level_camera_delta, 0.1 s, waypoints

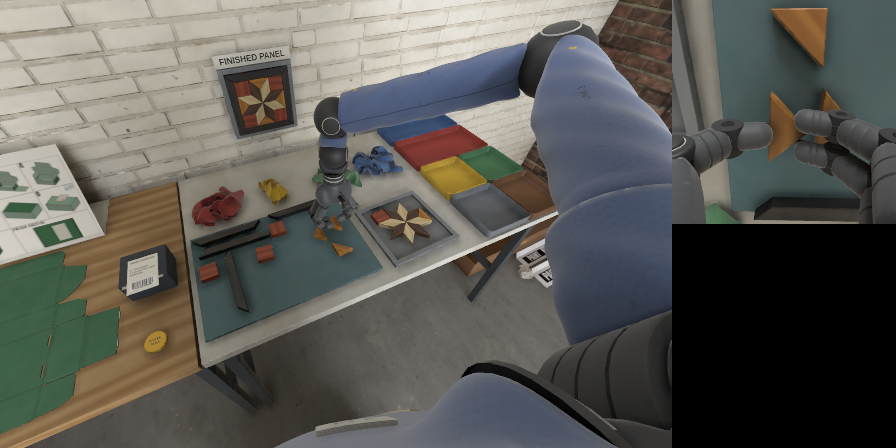R -8 680 617, 0 100 0, -91 0 -41, 18, tips 0 -21 159, 15 18 160, -15 20 160. Camera 1531, 0 75 67, 100 0 0

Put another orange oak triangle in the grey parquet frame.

R502498500500500501485t500512493i500491496m500489495
